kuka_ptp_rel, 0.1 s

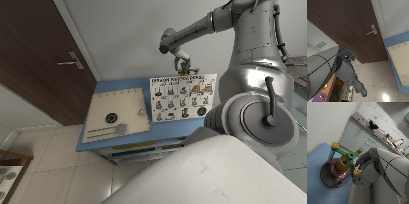R joints 103 81 -123 102 93 -93 159, 539 -577 224, -1 0 -100, -59 -80 0, 34, tips 15 26 134, 26 76 136, 6 76 135, -11 44 71. L joints 62 69 -19 124 75 -106 57, 584 314 464, 0 0 -100, -100 0 0, 104, tips 9 10 133, 25 -112 135, 7 -113 135, -11 -113 131. Torso joints 748. Base. Head -35 50. Camera 120 -44 641, 52 -37 -77, -57 -82 0

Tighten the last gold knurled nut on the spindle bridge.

R: PTP_REL {A1 -0.22, A2 3.39, A3 -0.36, A4 4.39, A5 -8.24, A6 3.61, A7 -7.63}
R: GRIP(33.4)
L: PTP_REL {A1 0.02, A2 -0.04, A3 -0.06, A4 -0.07, A5 -0.05, A6 0.01, A7 -0.03}
